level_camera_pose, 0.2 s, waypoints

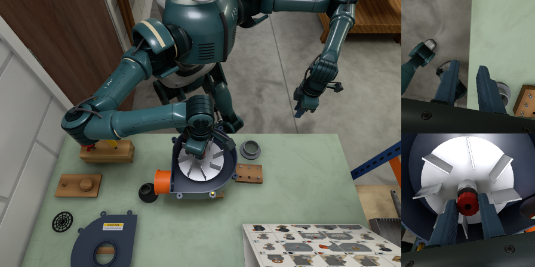R -4 632 300, 0 100 0, -34 0 -94, 27. L 366 713 503, 0 100 0, -19 0 -98, 24. Base. Camera 1635, -1 87 50, 100 1 0
R499658325500600500466500406027 L592678376500600500481500402024 B500500500

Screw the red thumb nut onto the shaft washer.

R499662325500600500466500406015
